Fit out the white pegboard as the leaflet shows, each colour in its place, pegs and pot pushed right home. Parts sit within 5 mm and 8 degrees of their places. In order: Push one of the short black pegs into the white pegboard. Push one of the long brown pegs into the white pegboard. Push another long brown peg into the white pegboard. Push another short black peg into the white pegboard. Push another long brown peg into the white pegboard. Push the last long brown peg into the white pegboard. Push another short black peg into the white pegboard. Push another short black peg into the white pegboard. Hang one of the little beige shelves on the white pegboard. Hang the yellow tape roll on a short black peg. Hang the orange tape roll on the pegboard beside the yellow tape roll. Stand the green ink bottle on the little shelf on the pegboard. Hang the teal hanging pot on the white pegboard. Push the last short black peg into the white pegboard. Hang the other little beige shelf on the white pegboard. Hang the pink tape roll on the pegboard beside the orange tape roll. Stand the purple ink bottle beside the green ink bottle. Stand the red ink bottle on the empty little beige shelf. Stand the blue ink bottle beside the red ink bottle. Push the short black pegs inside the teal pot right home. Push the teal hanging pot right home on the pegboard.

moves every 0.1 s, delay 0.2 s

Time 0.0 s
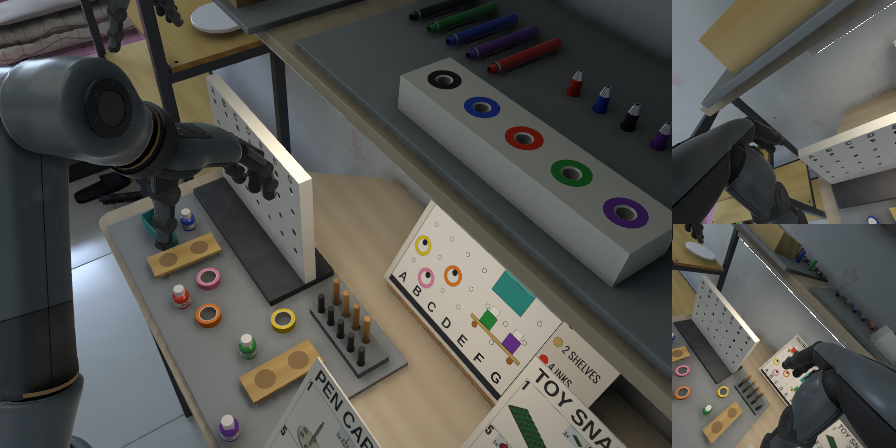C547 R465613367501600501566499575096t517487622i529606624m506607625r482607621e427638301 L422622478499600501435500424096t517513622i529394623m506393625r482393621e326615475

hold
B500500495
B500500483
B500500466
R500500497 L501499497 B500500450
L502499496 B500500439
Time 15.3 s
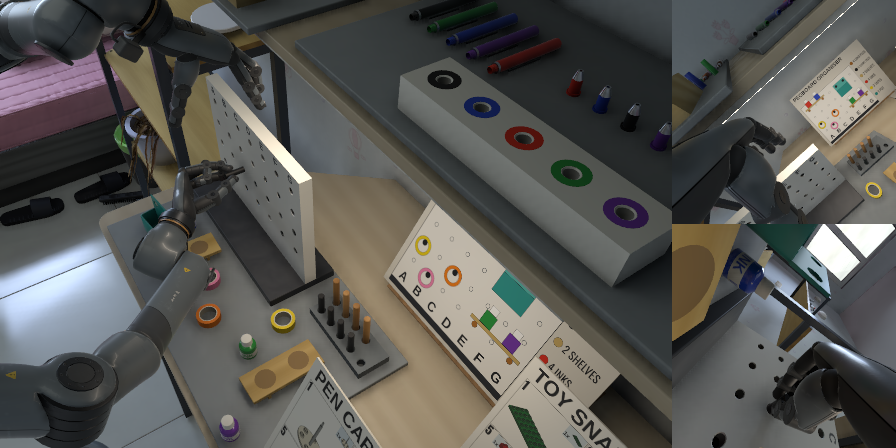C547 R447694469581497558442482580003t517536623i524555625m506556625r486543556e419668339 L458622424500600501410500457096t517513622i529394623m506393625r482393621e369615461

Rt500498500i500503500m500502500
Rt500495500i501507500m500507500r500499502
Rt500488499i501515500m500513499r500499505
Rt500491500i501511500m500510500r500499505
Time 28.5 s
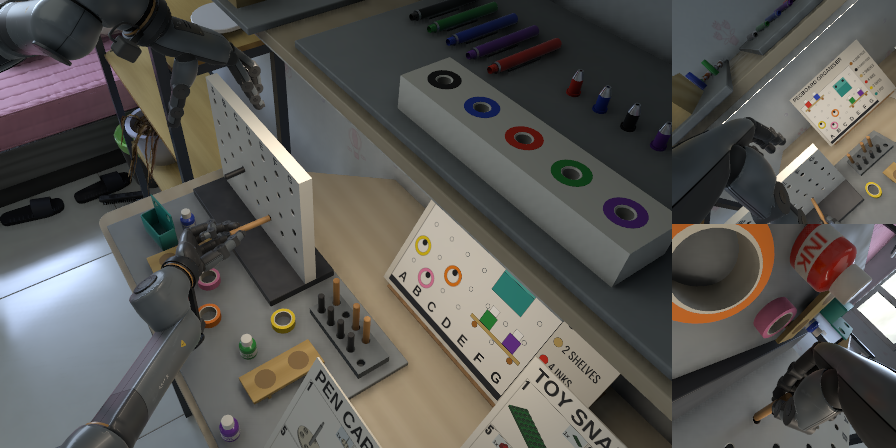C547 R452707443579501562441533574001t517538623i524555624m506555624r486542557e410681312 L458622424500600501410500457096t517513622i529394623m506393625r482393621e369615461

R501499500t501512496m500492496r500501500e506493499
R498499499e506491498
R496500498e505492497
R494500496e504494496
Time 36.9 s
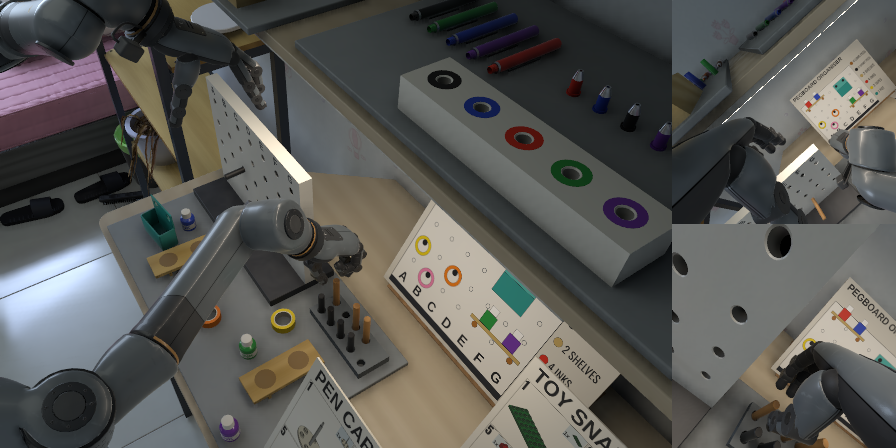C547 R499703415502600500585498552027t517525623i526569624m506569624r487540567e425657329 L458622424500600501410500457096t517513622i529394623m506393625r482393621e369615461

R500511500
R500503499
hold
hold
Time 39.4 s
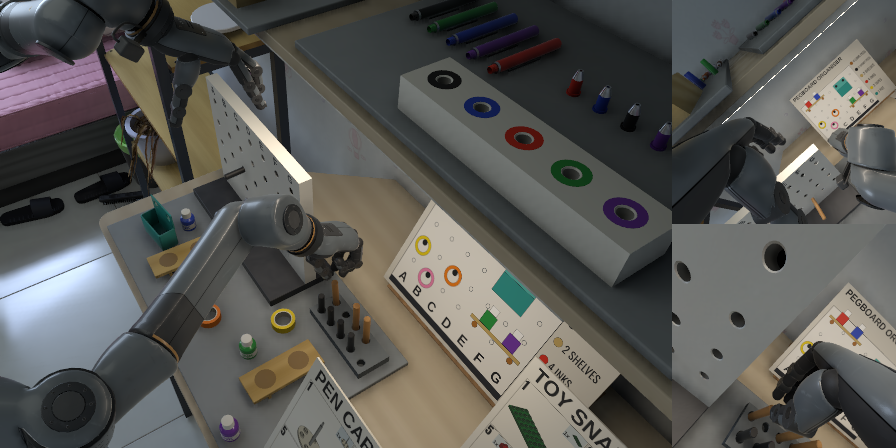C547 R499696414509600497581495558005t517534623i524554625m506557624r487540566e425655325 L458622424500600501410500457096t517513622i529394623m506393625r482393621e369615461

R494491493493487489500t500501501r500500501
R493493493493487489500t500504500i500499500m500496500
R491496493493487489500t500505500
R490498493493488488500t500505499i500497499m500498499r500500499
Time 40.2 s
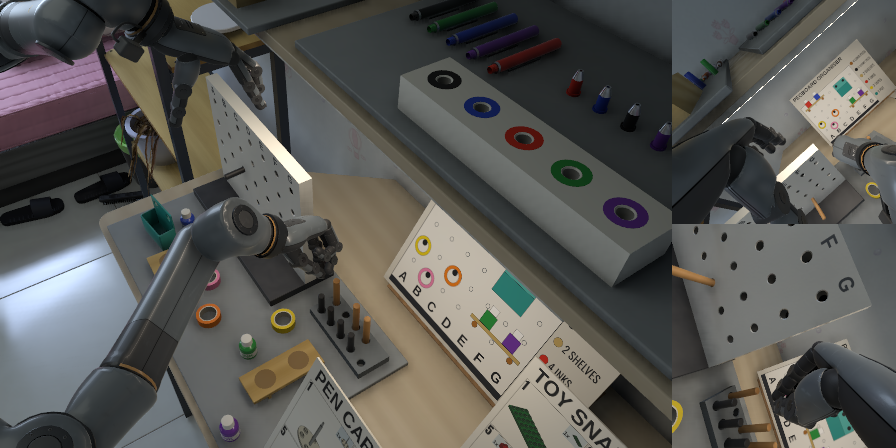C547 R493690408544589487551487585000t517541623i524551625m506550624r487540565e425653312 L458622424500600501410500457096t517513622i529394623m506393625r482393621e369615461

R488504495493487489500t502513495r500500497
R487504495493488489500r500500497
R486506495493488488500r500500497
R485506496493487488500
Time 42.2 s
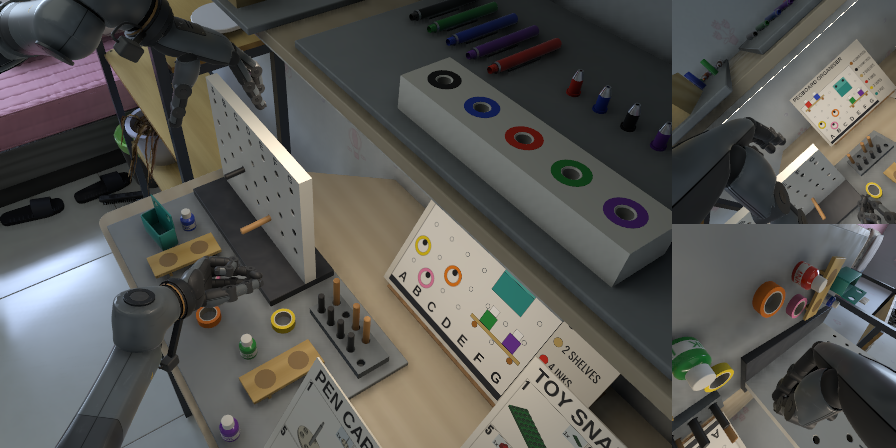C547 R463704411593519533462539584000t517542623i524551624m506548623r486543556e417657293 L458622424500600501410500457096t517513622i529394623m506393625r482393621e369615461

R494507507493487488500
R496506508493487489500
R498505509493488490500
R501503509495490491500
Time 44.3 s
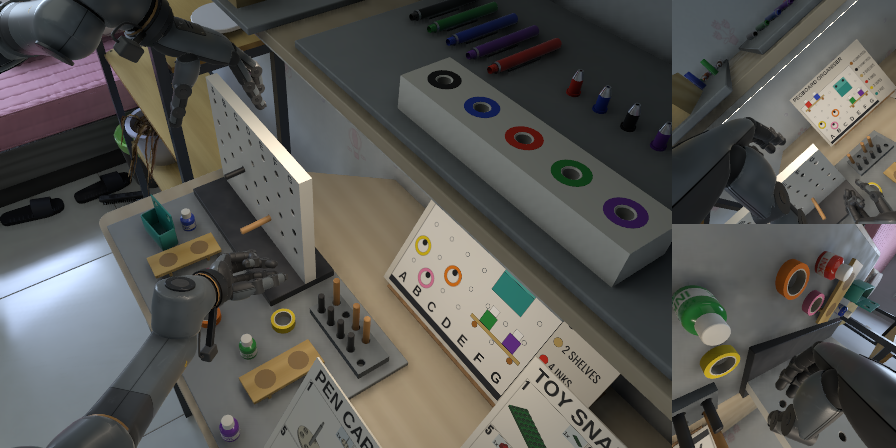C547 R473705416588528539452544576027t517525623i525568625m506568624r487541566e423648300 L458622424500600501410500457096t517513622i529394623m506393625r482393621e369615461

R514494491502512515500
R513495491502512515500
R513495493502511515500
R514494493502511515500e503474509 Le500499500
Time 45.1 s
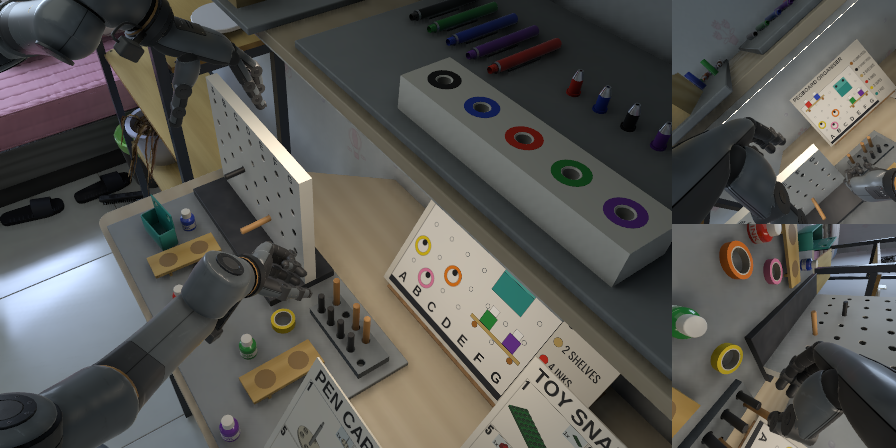C547 R484702409574565514466518592027t517525623i525569625m506568624r487540567e426629305 L459622424500600501410500457096t517513622i529394623m506393625r482393621e369615461

R511495500502511516500
R510496501502510515500e496458540
R511495501502509512500e496471533
R509496501501508509500
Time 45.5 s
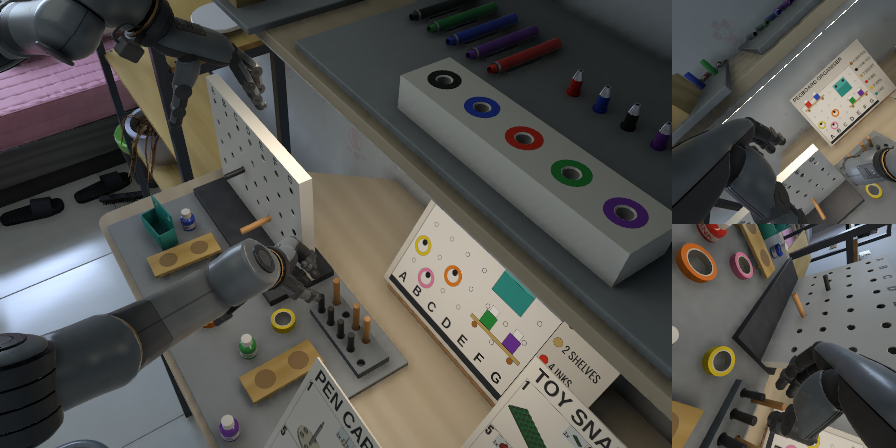C547 R489701408557582506480507598027t517525623i525569625m506568624r487540567e426612319 L459622424500600501410500457096t517513622i529394623m506393625r482393621e369615461

R504500502501507509500
R506499501501507510500
R508499503501509513500
R509499506502511515500
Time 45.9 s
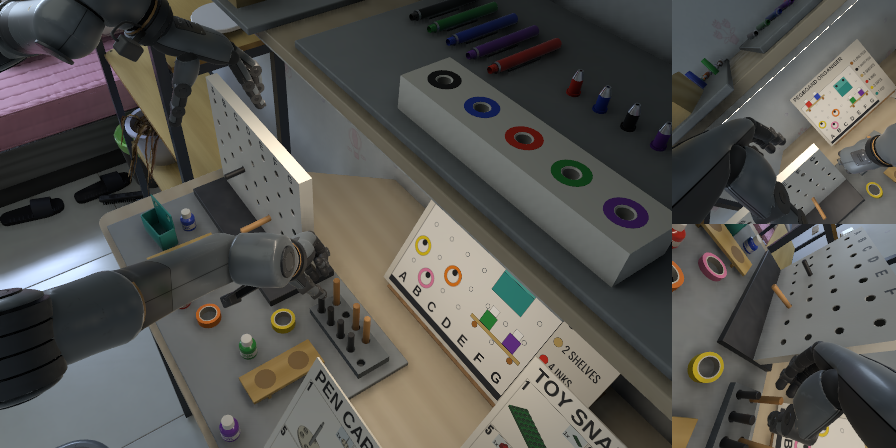C547 R492700409547588503489503599027t517525623i525569625m506568624r487540567e426612322 L458622425500600501410500457096t517513622i529394623m506393625r482393621e369615461

R509500508502511516500
R508500508502511515500
R509501508503511515500
R509501507503511515500
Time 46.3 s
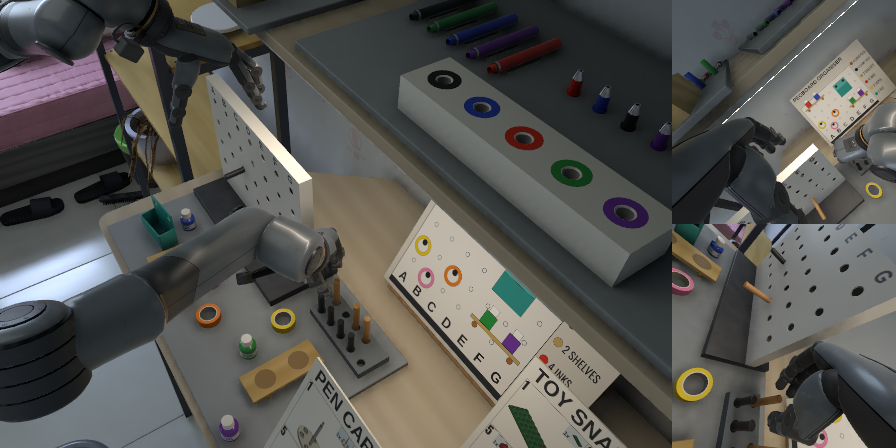C547 R496700411524597499507499600027t517525623i525569625m506568624r487540567e428622326 L458622425500600501410500457096t517513622i529394623m506393625r482393621e369615461

R507503507502510514500
R505505507501508511500
R503510506501505507500
R502514503501503503500
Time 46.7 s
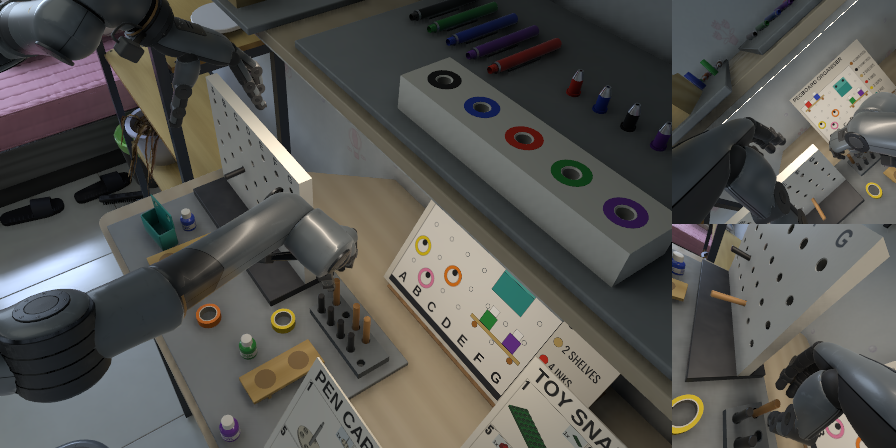C547 R498701414505600501520498598027t517525623i525569625m506568624r487540567e428628334 L459622424500600501410500457096t517513622i529394623m506393625r482393621e369615461

R501516501
R500514499
R500508500
hold
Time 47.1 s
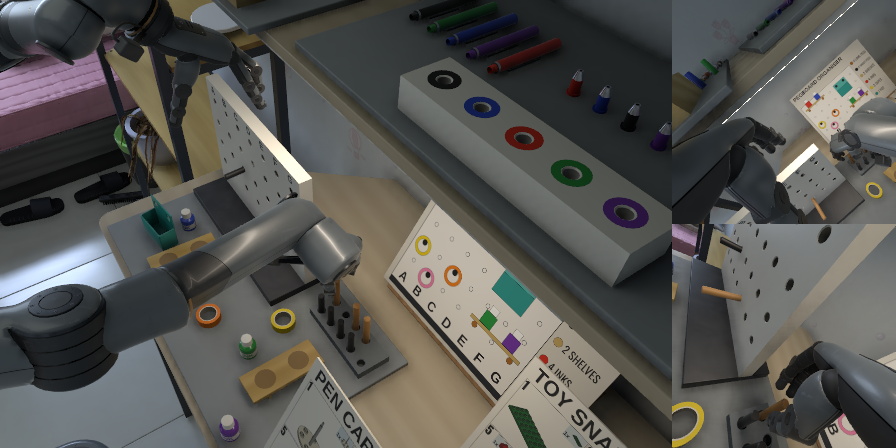C547 R499707415500600502524499597027t517525623i525569625m506568624r487540567e427635340 L458622424500600501410500457096t517513622i529394623m506393625r482393621e369615461

hold
hold
hold
hold
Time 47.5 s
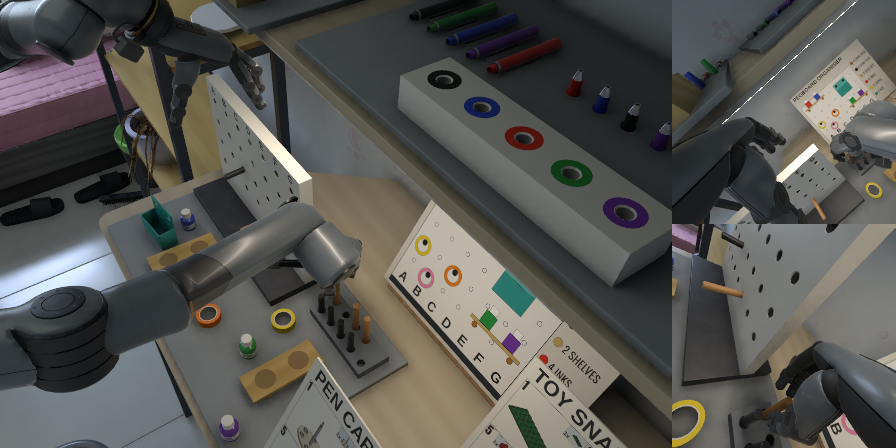C547 R499708416500600502524498597027t517525623i525569625m506568624r487540567e427636340 L458622424500600501410500457096t517513622i529394623m506393625r482393621e369615461

R500499499
R500499499
hold
hold
Rt500504500i500495500m500496500
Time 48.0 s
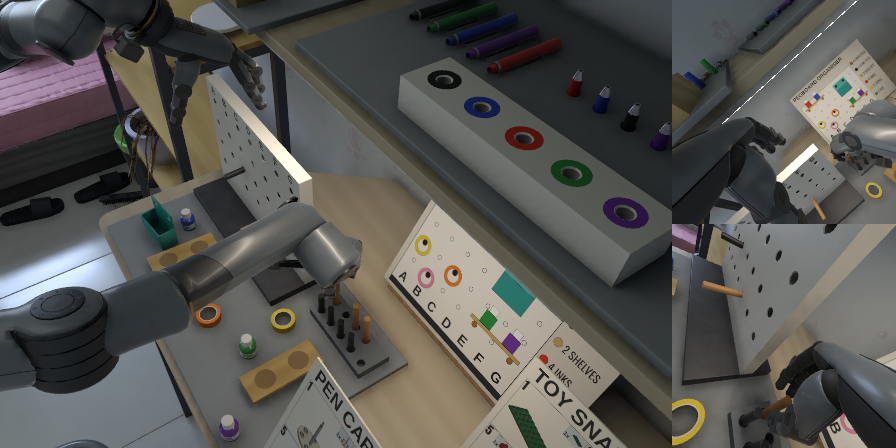C547 R499708415500600502524498597027t517525623i525569625m506568624r487540567e427636340 L458622424500600501410500457096t517513622i529394623m506393625r482393621e369615461

hold
Ri500495500m500496500
Rt500503501i499495500m500496501
Rt500503501i500495500m500496501
Rt500504500i499495500m500495500
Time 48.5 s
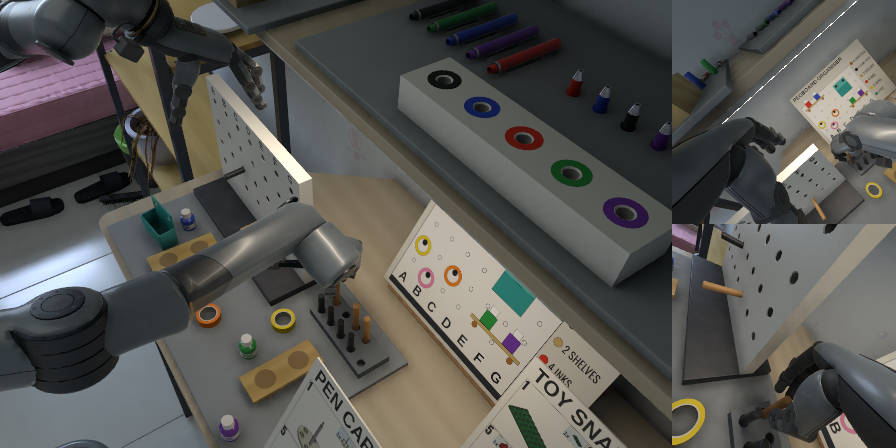C547 R499708415500600502524498597019t517528623i525564625m506564624r487540567e427636340 L459622424500600501410500457096t517513622i529394623m506393625r482393621e369615461

Rt500506500i499494500m500494500
Rt500506500i499494500m500494500
Rt500505500i499494500m500494500
Rt500502499i500498499m500498499
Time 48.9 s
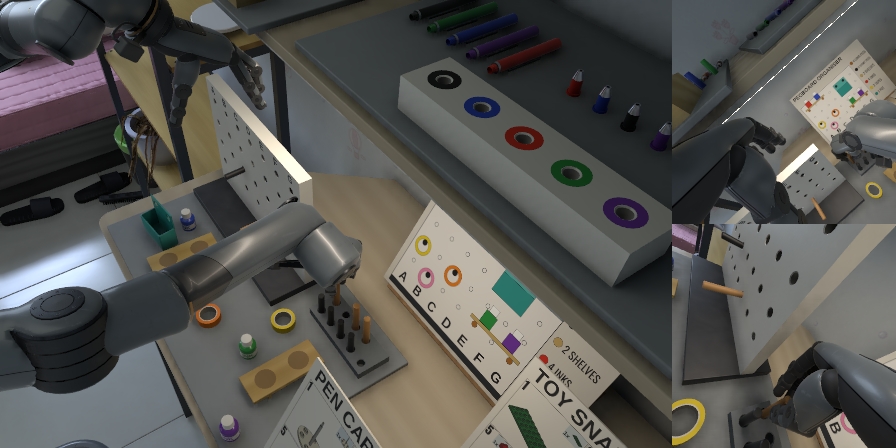C547 R499708415500600502524498597007t517534624i524556625m506558625r487540567e427636340 L458622424500600501410500457096t517513622i529394623m506393625r482393621e369615461

Rt501507497i500497498m500496497r500500498
Rt501514495i500495497m500494496r500500497
R500497499t501514495m500493496e500494501
R500487499t500509497i500497499m500494497r500500497
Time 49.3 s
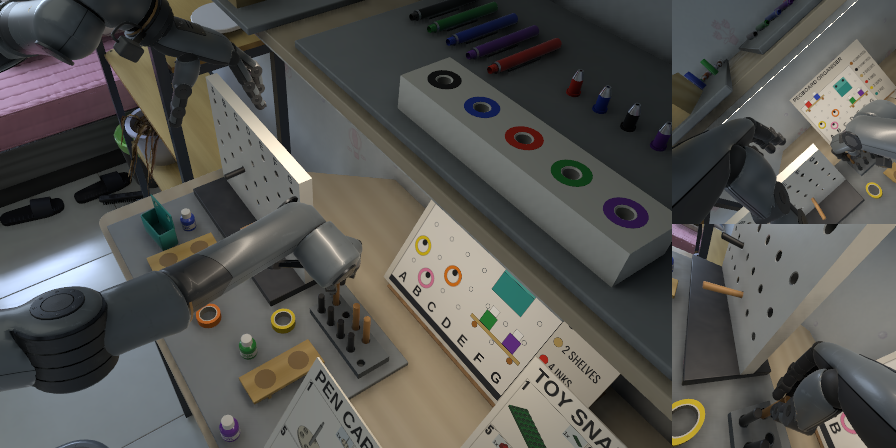C547 R499708415500600502524498597002t517536623i524552624m506557625r487540565e427636340 L458622424500600501410500457096t517513622i529394623m506393625r482393621e369615461

R499480499499498498500r500500497
R498481497498495495500r500500497
R498485495498493491500r500500497
R497489495498491488500
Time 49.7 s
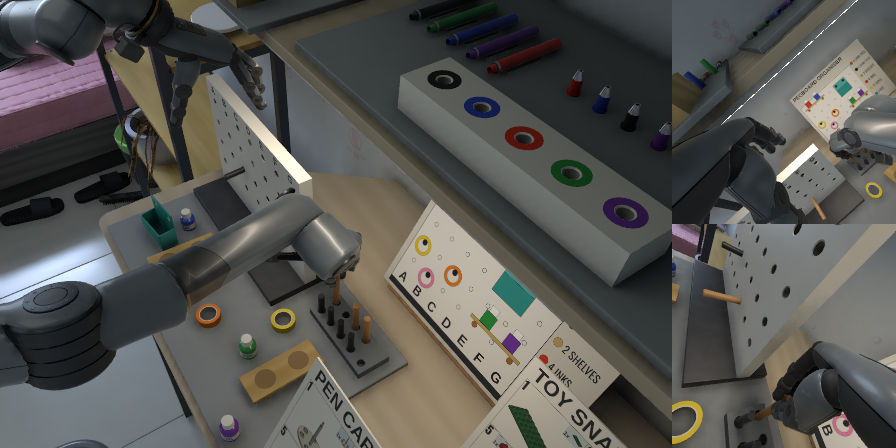C547 R499703415503600501522499598001t517537623i524552624m506557625r487540562e428632338 L458622424500600501410500457096t517513622i529394623m506393625r482393621e369615461

R495492494497489487500i500498499r500500497
R494493494496488486500
R493494494496488485500e498480486
R492495494497489485500m500493497r500501499
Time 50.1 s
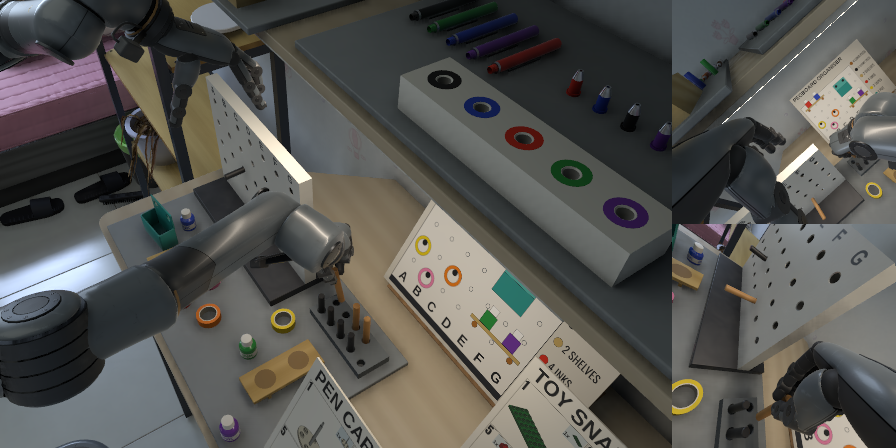C547 R497698412524597498505501600001t517537623i524552623m506557625r487540558e428623329 L459622424500600501410500457096t517513622i529394623m506393625r482393621e369615461

R492495494497489486500
R490496495496488486500
R489498495496488486500r500501499
R487500496496489486500
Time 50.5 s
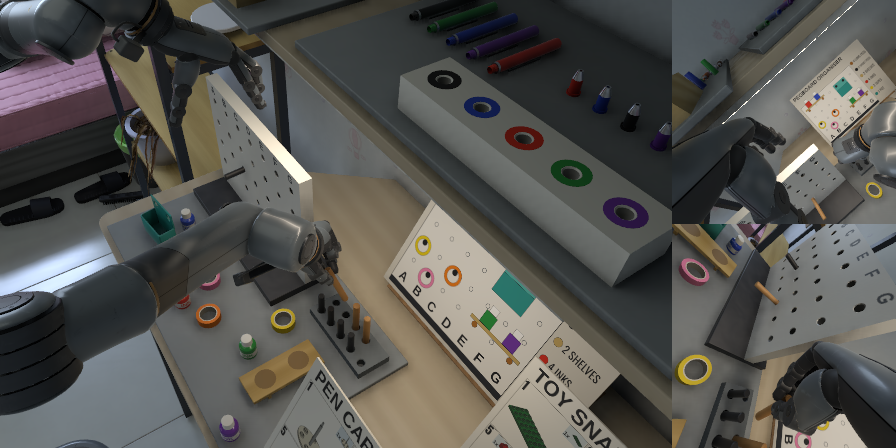C547 R495696410543590499490506599001t517537623i524552623m506557625r487541558e427616324 L458622424500600501410500457096t517513622i529394623m506393625r482393621e369615461

R486501497496489485500e495485492
R484502499496488486500e498498484
R483503499497488486500t500509497m500492496r500501500
R484503499497488486500t500510497
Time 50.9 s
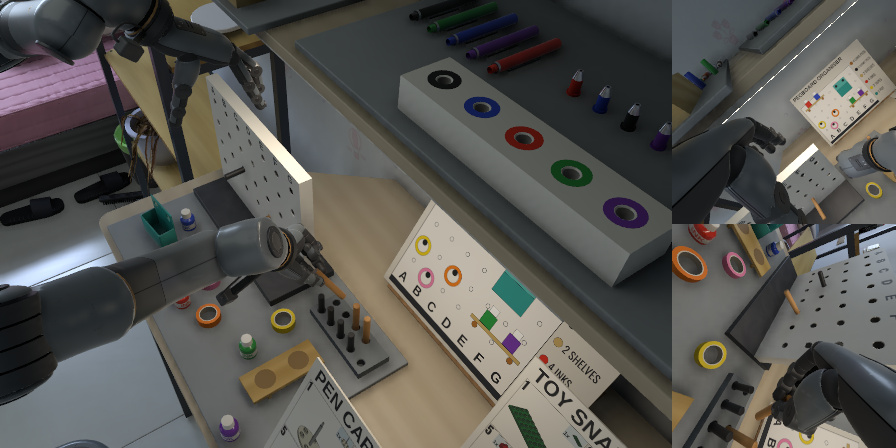C547 R489696409563577503474518595001t517537623i524552623m506557625r487542557e425609319 L458622425500600501410500457096t517513622i529394623m506393625r482393621e369615461

R483504500497488485500t500512496i500497499m500491495
R482504501497488485500t500511497m500491496
R481505502497488485500t500512496
R481505503497488485500t499508498i500499500m500493497
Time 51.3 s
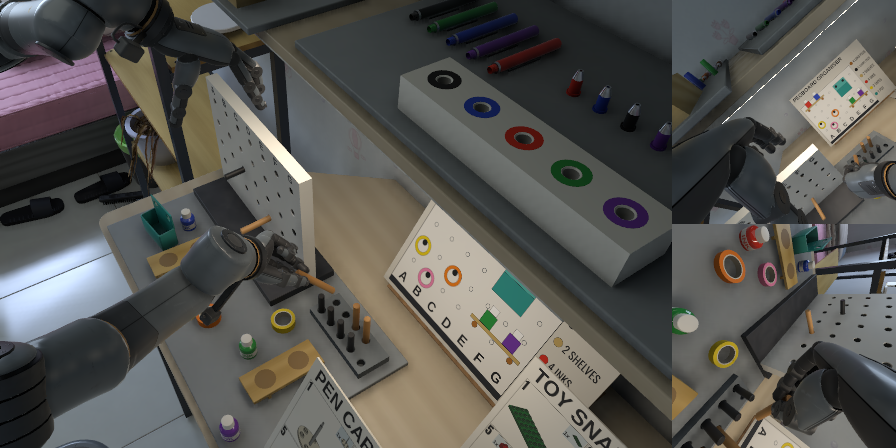C547 R483697409576565511464528589001t517537623i524552623m506557624r486543557e426616311 L459622424500600501410500457096t517513622i529394623m506393625r482393621e369615461

R481507504496488485500
R481508505496488485500m500492496
R482509505497488485500
R482510505497488485500
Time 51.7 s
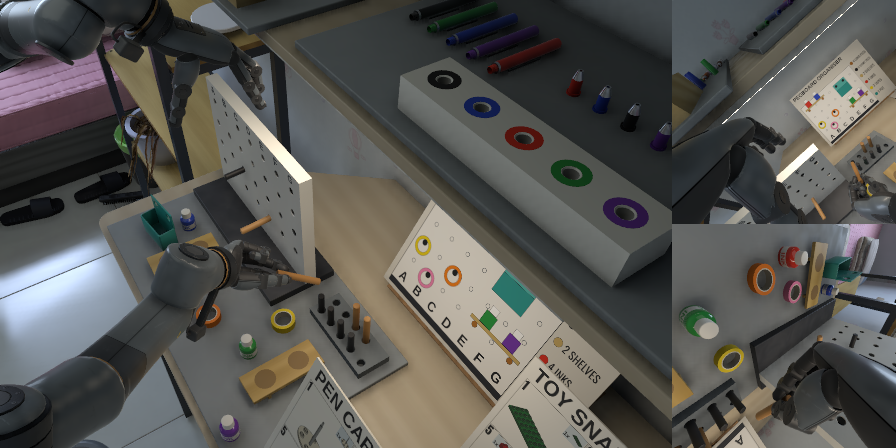C547 R474699411586545524456544578001t517537623i524552624m506557625r486543557e426626304 L458622424500600501410500457096t517513622i529394623m506393625r482393621e369615461

R483509505497489485500
R483509506496488486500
R485509506496488486500i500499500
R488510506497488486500
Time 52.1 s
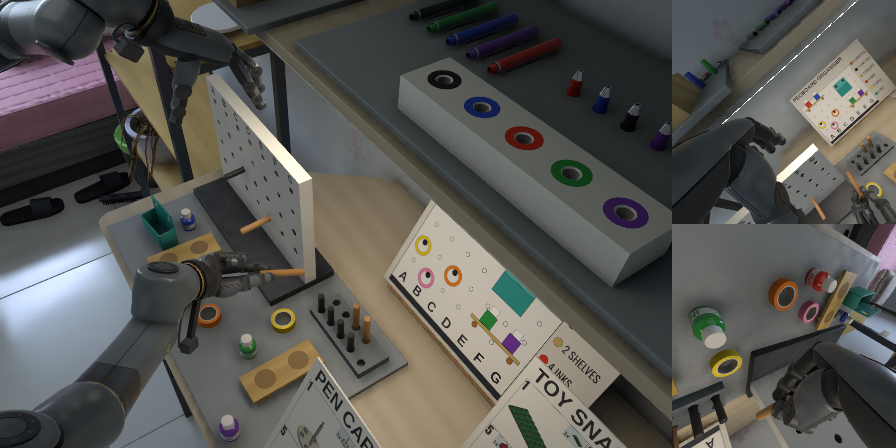C547 R466703414589527537454558567001t517537623i524552624m506557625r486543557e425634303 L458622424500600501410500457096t517513622i529394623m506393625r482393621e369615461

R490509506497489486500
R492508506497489486500
R495506506497490488500
R499505505498493491500
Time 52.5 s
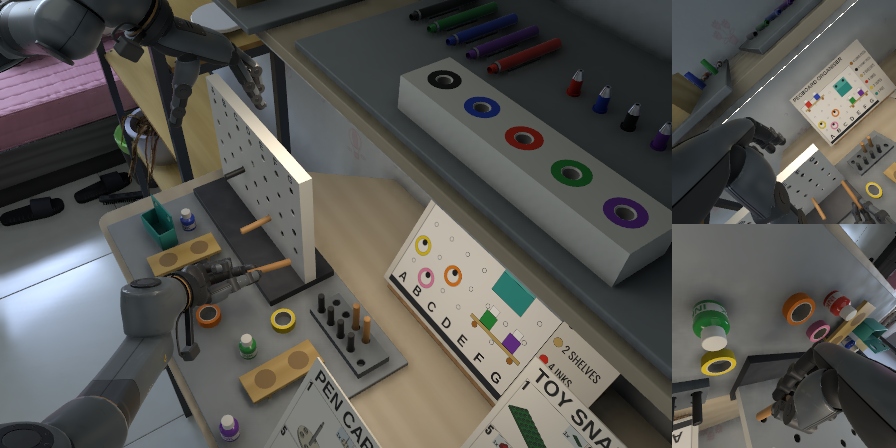C547 R462706417585510551457571556001t517537623i524552624m506557625r486543557e425640303 L459622424500600501410500457096t517513622i529394623m506393625r482393621e369615461

R501503504499496494500
R500501502
hold
hold
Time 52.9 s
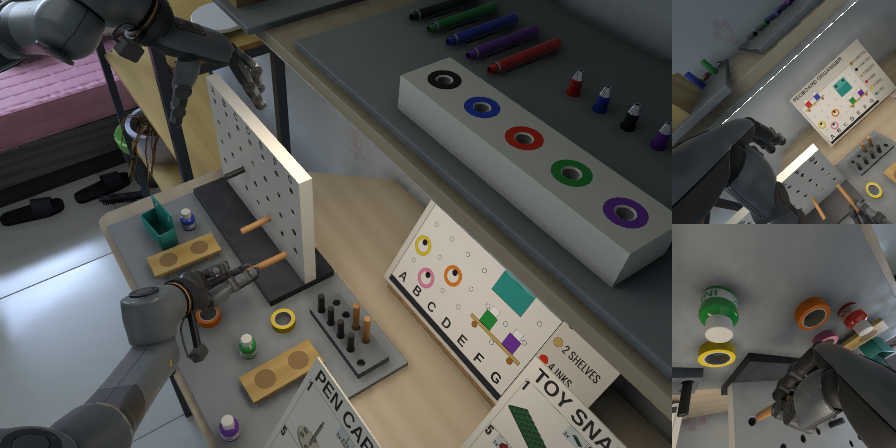C547 R462707419582504557460576552001t517537623i524552624m506557625r486543557e425643304 L459622424500600501410500457096t517513622i529394623m506393625r482393621e369615461

R500500500
R502500501
R506499502
R508499503
R509499504500501499500
R508499504
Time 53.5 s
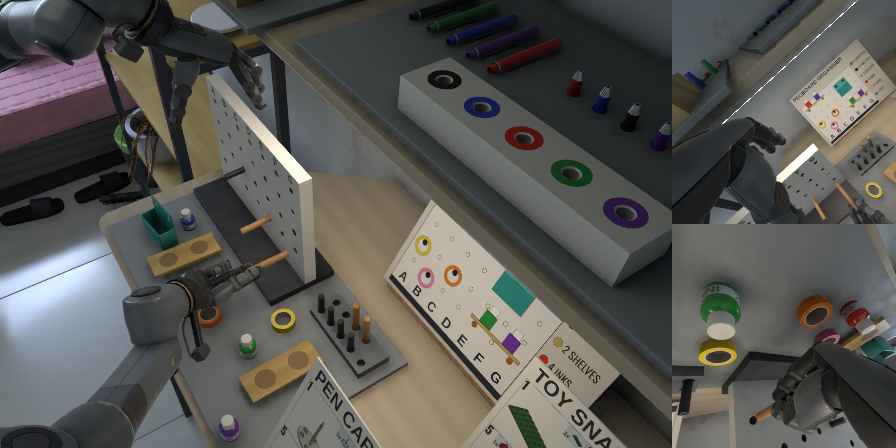C547 R463707419582504557460576552001t517537623i524552624m506557625r486543557e425643304 L458622424500600501410500457096t517513622i529394623m506393625r482393621e369615461

R506499504
R506500503
R506500504
R505500503
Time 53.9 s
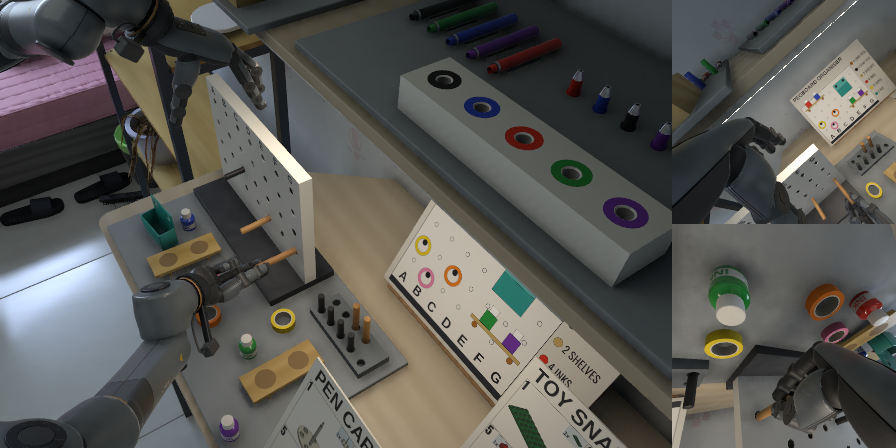C547 R467707421583503556461576552001t517537623i524552624m506557625r486543557e426643306 L458622424500600501410500457096t517513622i529394623m506393625r482393621e369615461

R502499502
hold
hold
hold
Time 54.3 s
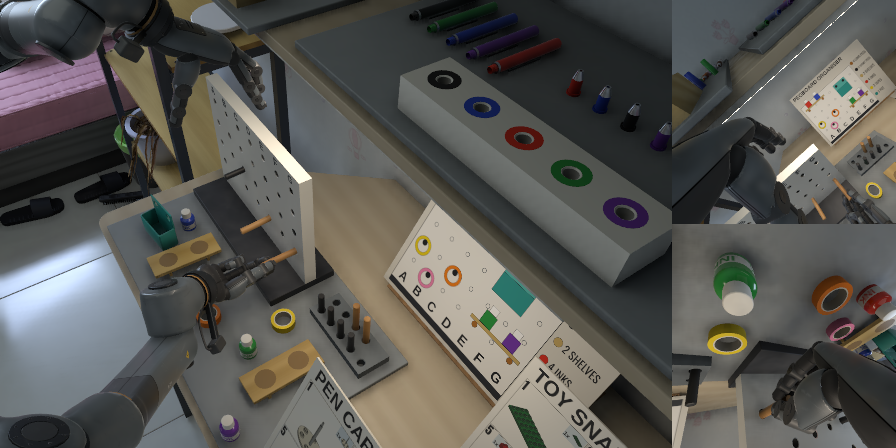C547 R468707422583503556461576552001t517537623i524552624m506557625r486543557e426644307 L459622424500600501410500457096t517513622i529394623m506393625r482393621e369615461

hold
R502500501
R505500503
R506500504
R505500503
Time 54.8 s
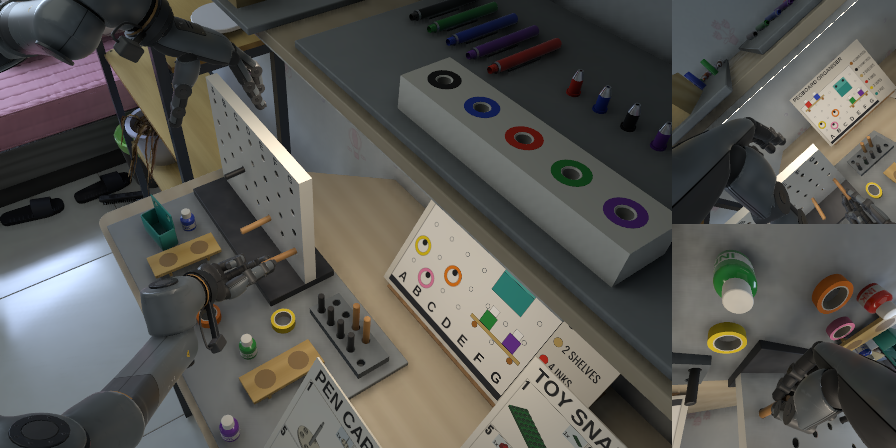C547 R469707422582503556461576552001t517537623i524552624m506557625r486543557e426644307 L458622424500600501410500457096t517513622i529394623m506393625r482393621e369615461

R503500502
Rt499510496m500491495
Rt499512495m500490495
Rt500513495i500498499
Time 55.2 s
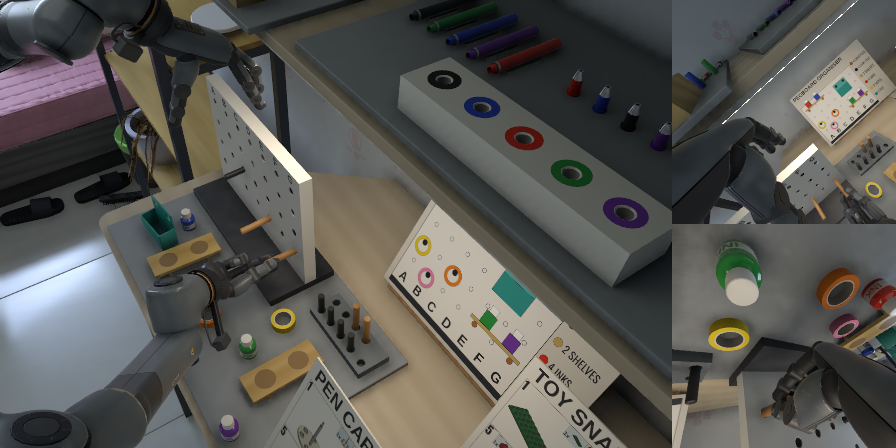C547 R470707423582503556461576552001t517537623i524552624m506557624r486543557e426644309 L458622424500600501410500457096t517513622i529394623m506393625r482393621e369615461

Rt500510497m500492496
R501500500t500503500i500499500m500497499
Rt500499500i500501500m500501500e501496502
Rt500499500i500502500m500501500
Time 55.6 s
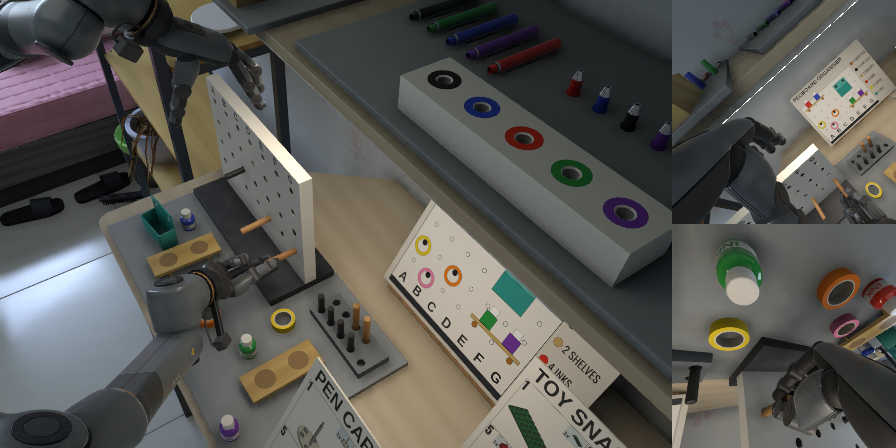C547 R470707423582503556461576552001t517537623i524552624m506557624r486543557e426644308 L458622424500600501410500457096t517513622i529394623m506393625r482393621e369615461

Rt500498500i500503500m500502500
Rt500498500i500503500m500502500
Rt500494500i501508501m500505500r500499502
Rt500489500i501513501m500510500r500499505
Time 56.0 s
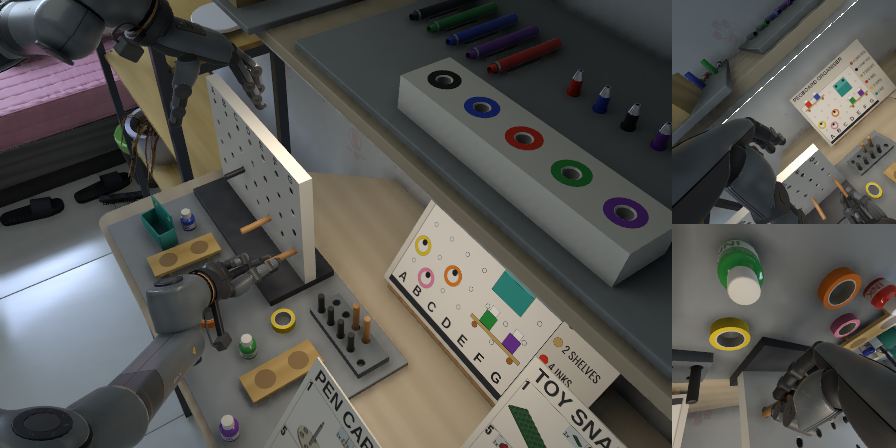C547 R470707423583503556461576552005t517535623i524554624m506560625r486543557e426643309 L458622424500600501410500457096t517513622i529394623m506393625r482393621e369615461

Rt500492500m500508500r500499505
Ri501508500r500499506
Rm500501500r500499505
Rr500499504
